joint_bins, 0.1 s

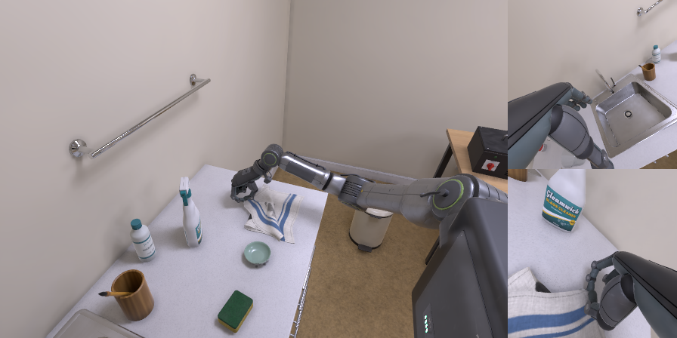R joints 26 44 79 54 -71 -17, 699 -521 23, 0 0 -100, 96 29 0, 0, tips 21 47 128, 29 58 129, 7 53 75, -12 51 66, -26 50 60. L joints 23 135 124 119 -54 37, 444 406 512, 0 0 -100, -100 0 0, 114, tips 18 13 147, 25 -124 148, 5 -124 149, -15 -125 145, -33 -123 122. Torso joints 818. Camera 334 266 822, 30 -75 -59, -93 -37 -1

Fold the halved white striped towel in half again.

127 129 130 130 129 128 0 128 128 128 128 128 128 128 128 128 128 128 128 128 128 128 128 128 128 128 128 128 255 128 128 128 128 128 128 128 128 128 128 128 128 128 128 128 128
